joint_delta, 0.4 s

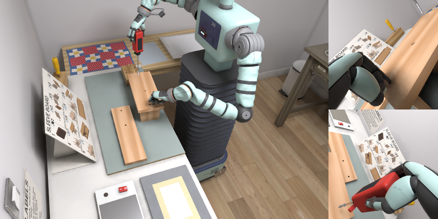R joints 86 57 -58 122 102 -101 93, 425 -82 1227, 2 -3 -100, 93 37 0, 34, tips 19 13 104, 15 61 105, 2 59 105. L joints 8 32 -19 121 55 -65 22, 425 136 989, 23 -26 -94, -79 50 -34, 0, tips 18 -37 68, 14 -40 105, 5 -37 62. Torso joints 369. Base. Camera 800 982 1867, -33 -63 -70, -91 41 5

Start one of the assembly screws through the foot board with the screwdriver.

R547408470452495472560485t501550474i502467485m502481492 L500499498493499503496500t500500500i500501499m500500500 T498 B500500500
